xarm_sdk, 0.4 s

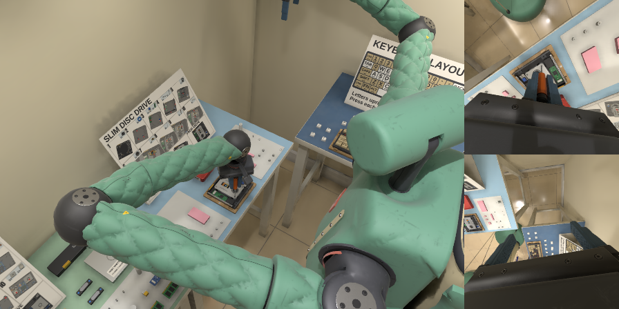R 543 -718 1226, 0 0 -100, 0 -100 0, 110. L 482 -136 901, 0 0 -100, 79 61 0, 15. Camera 174 535 1978, 27 -57 -78, -90 -44 0
right.set_servo_cartesian([543.1, -718.1, 1226.2, -180.0, 0.1, 0.0])
right.set_gripper_position(850)
left.set_servo_cartesian([482.4, -136.4, 900.9, 179.9, -0.3, 127.5])
left.set_gripper_position(119)

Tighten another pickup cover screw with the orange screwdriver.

right.set_servo_cartesian([543.1, -718.0, 1225.5, -179.9, 0.1, 0.0])
left.set_servo_cartesian([483.2, -136.2, 898.0, 180.0, 0.2, 129.0])
left.set_gripper_position(68)
